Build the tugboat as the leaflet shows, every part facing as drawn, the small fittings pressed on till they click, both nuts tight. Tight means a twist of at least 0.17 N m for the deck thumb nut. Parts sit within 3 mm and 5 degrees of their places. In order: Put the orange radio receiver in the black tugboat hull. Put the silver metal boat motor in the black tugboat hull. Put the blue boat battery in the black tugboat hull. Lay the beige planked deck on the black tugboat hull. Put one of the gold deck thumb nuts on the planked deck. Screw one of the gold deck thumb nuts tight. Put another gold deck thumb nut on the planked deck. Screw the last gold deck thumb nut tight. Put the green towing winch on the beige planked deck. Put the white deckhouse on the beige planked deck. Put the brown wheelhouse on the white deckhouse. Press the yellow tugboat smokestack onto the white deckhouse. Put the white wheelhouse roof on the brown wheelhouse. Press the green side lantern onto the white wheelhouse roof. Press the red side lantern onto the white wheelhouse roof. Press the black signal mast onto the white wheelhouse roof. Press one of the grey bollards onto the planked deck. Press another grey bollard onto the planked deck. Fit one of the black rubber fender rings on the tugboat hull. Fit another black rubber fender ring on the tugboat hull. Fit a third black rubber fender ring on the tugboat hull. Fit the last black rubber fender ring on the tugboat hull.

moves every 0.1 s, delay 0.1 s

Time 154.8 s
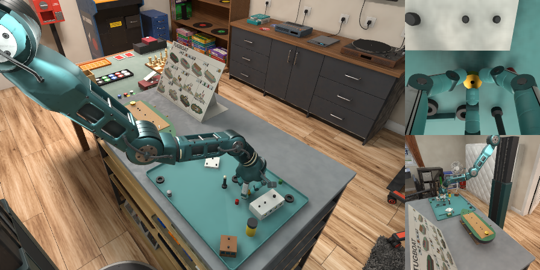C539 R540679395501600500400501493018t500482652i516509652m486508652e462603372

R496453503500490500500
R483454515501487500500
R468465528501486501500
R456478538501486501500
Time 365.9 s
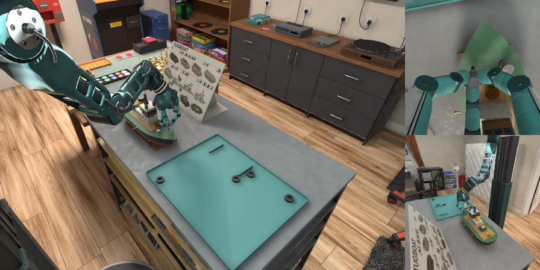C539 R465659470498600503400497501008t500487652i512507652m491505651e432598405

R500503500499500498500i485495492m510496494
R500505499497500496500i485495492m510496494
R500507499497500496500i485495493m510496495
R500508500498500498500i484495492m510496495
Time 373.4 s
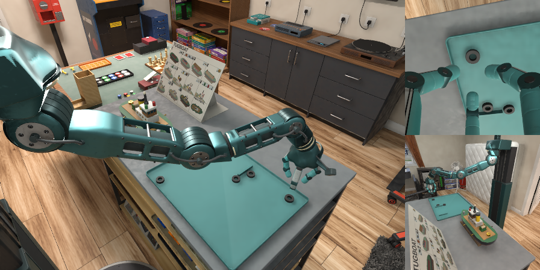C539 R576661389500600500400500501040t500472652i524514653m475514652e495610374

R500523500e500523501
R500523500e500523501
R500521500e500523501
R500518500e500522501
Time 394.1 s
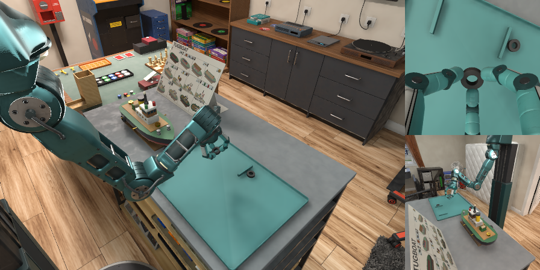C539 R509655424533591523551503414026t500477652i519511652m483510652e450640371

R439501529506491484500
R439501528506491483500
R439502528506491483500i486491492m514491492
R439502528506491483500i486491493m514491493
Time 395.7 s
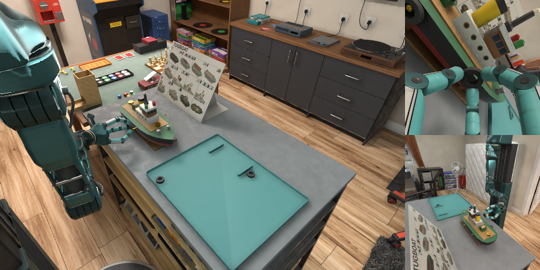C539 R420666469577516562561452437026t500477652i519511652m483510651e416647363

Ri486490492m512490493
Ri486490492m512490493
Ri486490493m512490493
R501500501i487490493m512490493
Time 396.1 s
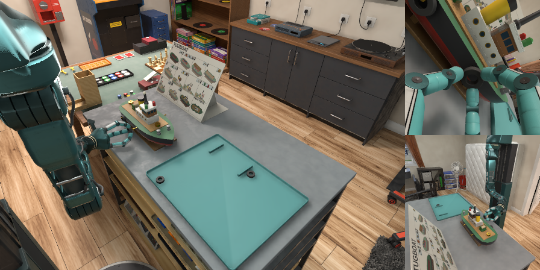C539 R420669469576514563561450438026t500477652i519511652m483510651e416647363

R504500503i487490493m512490493
R506501506i487489493m512490494
R508502508i487489493m512490494
R509502508i487489493m512490494
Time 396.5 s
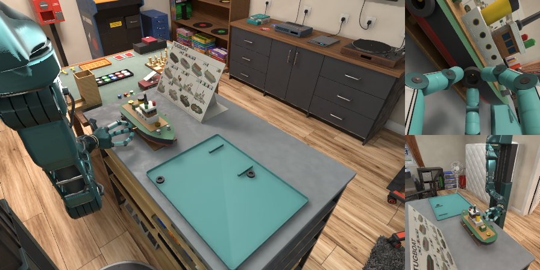C539 R422669471576514563561450438026t500477652i519511652m483510652e416647363

R508503506i487489493m512490493
R506504504i487489493m512490493
R502503502i487489493m512490493
Rt500511496i490492495m509492495
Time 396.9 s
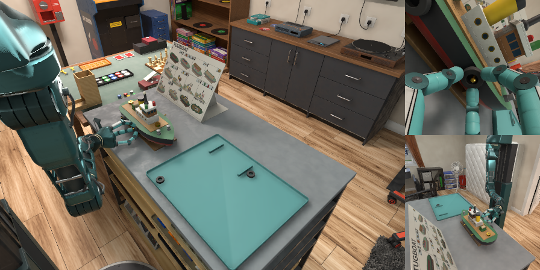C539 R425671473576514563561450438026t500477652i519511652m483510652e416647365

R500500500t500504499i496497499m503497499
Rt500499500i501500500m499500500
Rt500499500m499501500
Rt500498499i501501499m499501499
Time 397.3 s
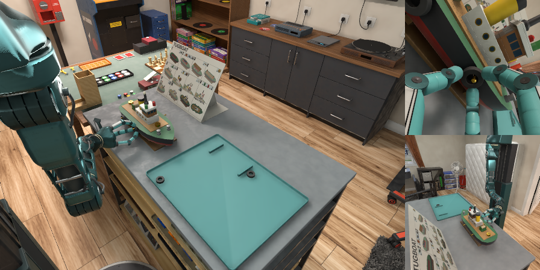C539 R425671473576514563561450438029t500476653i520512652m482511652e416647365

Rt500498499i502501499m498501499
Rt500497500i503502500m497502500
Rt500497500
R499500499t500499500m496502500
R496498496m497502500
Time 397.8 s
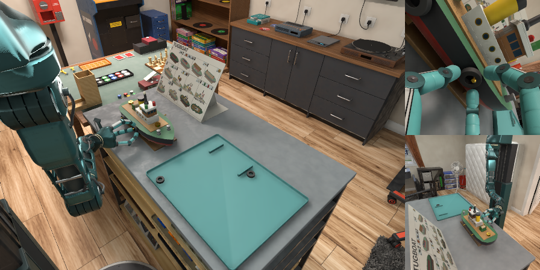C539 R425671473576514563561450438035t500472652i523513652m479512652e416647365

R492496493i501501500
R489496491
R490496491
R494497494
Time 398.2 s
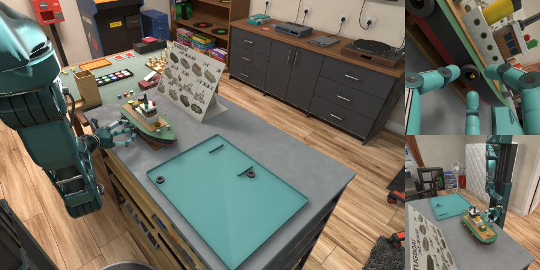C539 R421669470576514563561450438039t500472652i524514652m476514652e416647363

hold
hold
hold
hold
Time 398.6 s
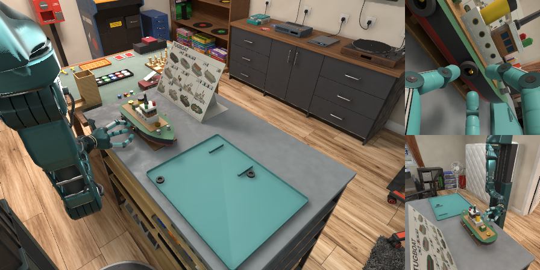C539 R420669469576514563561450438039t500472652i524514652m476514652e416647363

R499500500
R498500501
hold
hold
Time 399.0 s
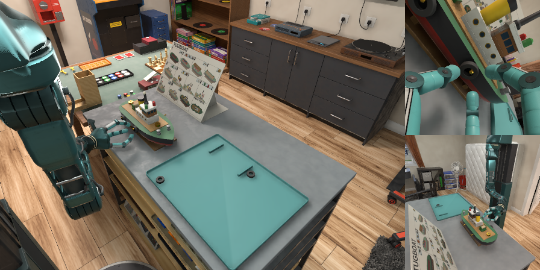C539 R420669470576514563561450438039t500472652i524514652m476514652e416647363

hold
hold
R500501500t500505501i496498501m504498501
R500502501t500510501i491495501m508495501
R498503502t500511500i490494500m510494500
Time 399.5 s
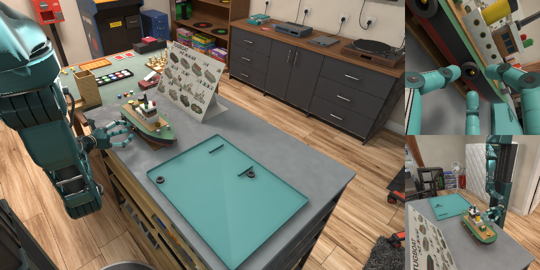C539 R420669470576514563561450438032t500477653i521512653m479512653e416647364

R498504503t500503499i496498499m504498499
R497505504t500508497i491495496m509495496
R498506504t500501500i499500500m501500500
R497505503t500505499i494496498m506497498
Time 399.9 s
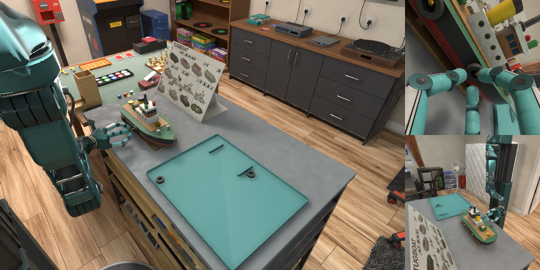C539 R419671471576514563561450438015t500484651i514508651m487508651e415647365

R498504503t500507497i490494495m509495495
R501503504t500500501i500500501m499500501
R505502505t500501500i500500501m500500501
R507501506t500503499i496498499m504498499
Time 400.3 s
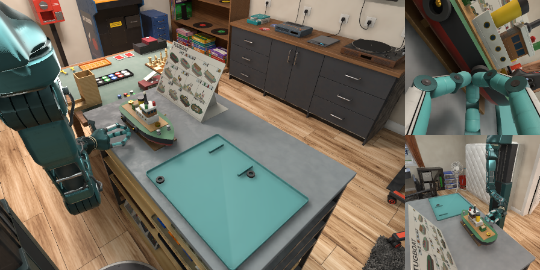C539 R419673473576514563561450438005t500488651i509505650m491505650e414646366

R507500506t500497501i503502502m497502502
R505500504
Rt500493503i508504503m493504503
R497500498t500491501i510506501m491505501
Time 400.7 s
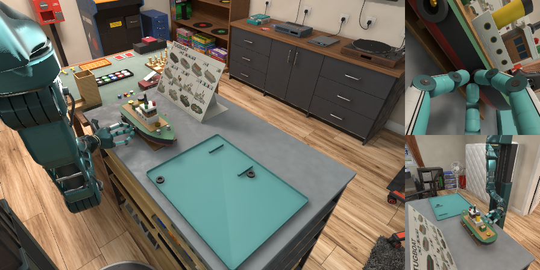C539 R421673475576514563561450438011t500485652i511507652m488507652e414646368

R495499495t500487500i513508500m488507500
R496497494i510506500
R499496494
R500495494
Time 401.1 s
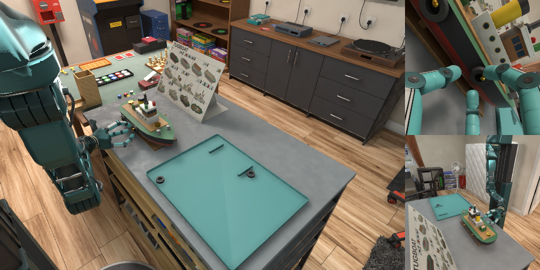C539 R420672473576514563561450438037t500473652i523513652m477513652e414646367

R501495494
R501494495
R501495495
R500496496
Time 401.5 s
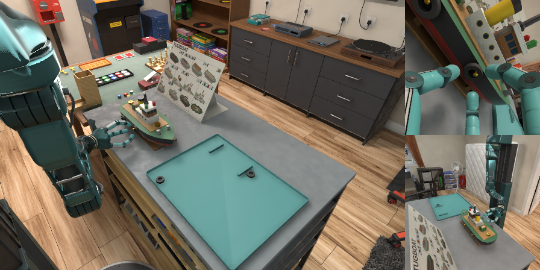C539 R420670471576514563561450438040t500472652i524514653m475514652e415647364

R500498497
hold
hold
hold
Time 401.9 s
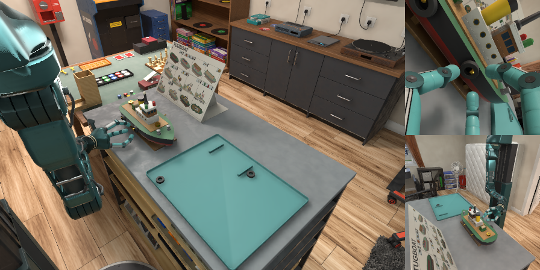C539 R420669470576514563561450438040t500472652i524514653m475514652e416647363

hold
hold
hold
hold
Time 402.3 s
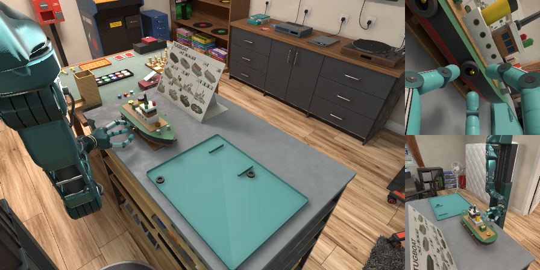C539 R420669470576514563561450438040t500472652i524514653m475514652e416647363

R499500502t500502500i498499500m501499500
R497500503t500504500i495497500m504498500
R495501506t500504500
R493502508t500504500i495497500m504498500
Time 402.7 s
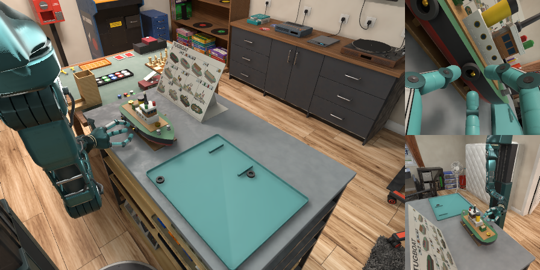C539 R419669471576514563561450438035t500474652i522513653m477513652e415647364

R492502510t500504500i495497500m504498500
R491502510t500504500i495497500m504498500
R491502510t500504500i495497500m504498500
R491502510t500504500i495497500m504498500
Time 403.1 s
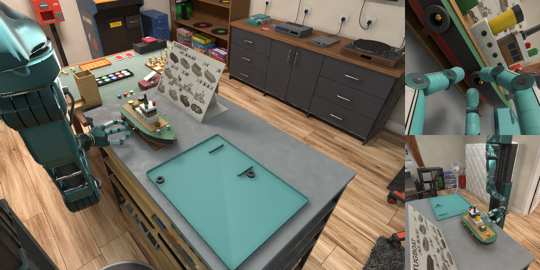C539 R415670475576514563560450438023t500480652i516509653m482510652e412646370

R493502509t500504500i495497499m504498500
R495502510t500504500i495497499m504498500
R498502512t500504500i496498500m504498500
R502501515t500504500m504498500
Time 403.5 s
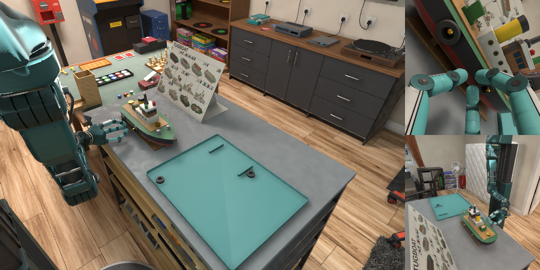C539 R413671479576514563561450438013t500484652i511506652m486508652e410645373

R506500514t500504500m504498500
R508500512t500501500i498499499m501499499
R508500508t500504498i494496497m506497497
R508499506t500502500i500500499m502499500
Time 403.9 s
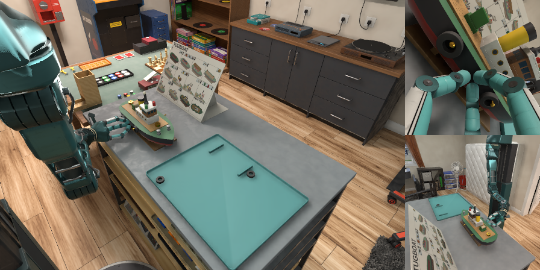C539 R416671484576514563560450438006t500488652i509505652m489506652e409644377

R510500505t500503499i496498498m503498499
R514501506t500506497i492496495m508495495
R520500510t500511494i487492492m514492491
R524500513
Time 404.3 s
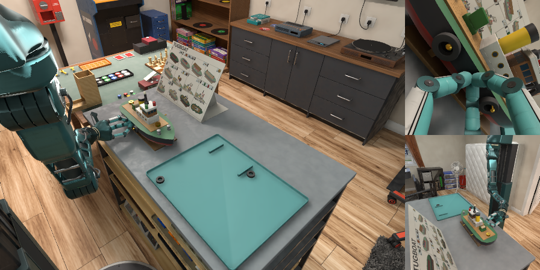C539 R418671486576514564561450438000t500492650i505503649m493504650e410644378

R529500514m512493493
R527501512
R525500511
R523500511
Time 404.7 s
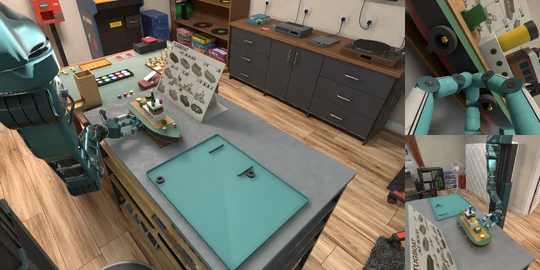C539 R426671490576514563561450438000t500492650i505503649m493504649e412644380

R522500511
R519500510
R514500507
R510500505
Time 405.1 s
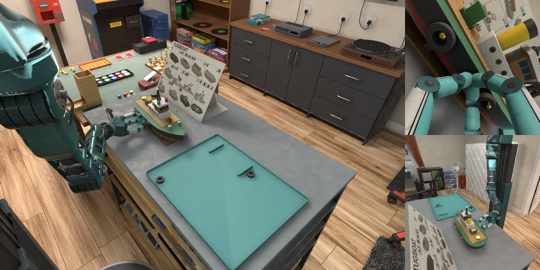C539 R432671493576514563561450438000t500492650i505503649m493504649e413643382

hold
hold
R500500498
R494499494
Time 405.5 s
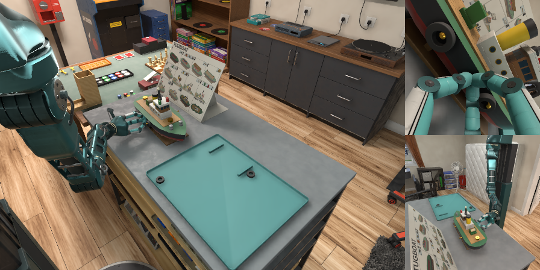C539 R433671493576514563561450438000t500492650i505503649m493504649e414643382

R486497489
R482493486
R504501503
hold
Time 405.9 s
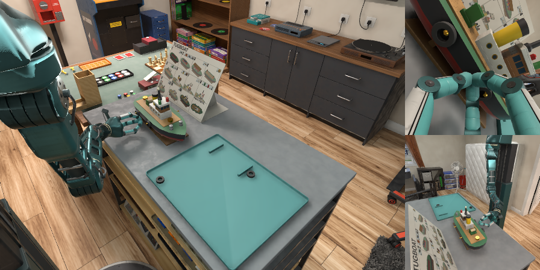C539 R428669489576514563561450438000t500492650i505503650m493504650e413644379

hold
R500501500
hold
hold
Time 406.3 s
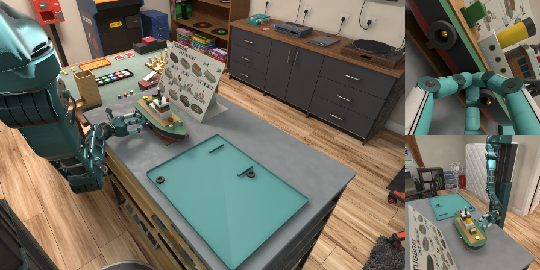C539 R432671492576514563561450438000t500492650i505503650m493504650e413643381

hold
R501500500
hold
hold
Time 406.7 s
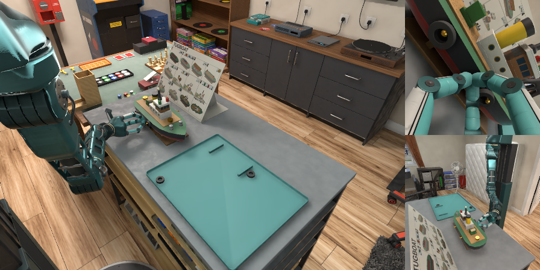C539 R432671492576514563561450438000t500492650i505503650m493504650e413643381

hold
hold
hold
hold
